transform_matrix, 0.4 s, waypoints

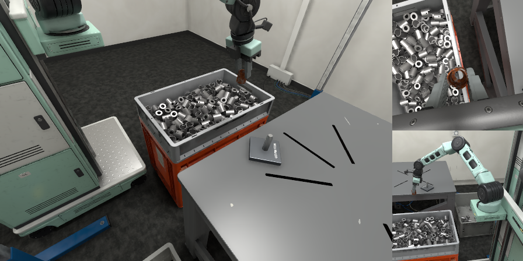R 679 -548 763, 27 0 -96, 0 -100 0, 34. Camera 175 -966 1078, 42 58 -69, 82 -57 2
matrix: 0.962 0.001 0.273 0.679 0.001 -1.000 -0.003 -0.548 0.273 0.003 -0.962 0.763; gripper: 0.034

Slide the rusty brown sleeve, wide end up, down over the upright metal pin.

matrix: 0.861 -0.421 0.284 0.618 -0.398 -0.907 -0.138 -0.680 0.316 0.006 -0.949 0.783; gripper: 0.001
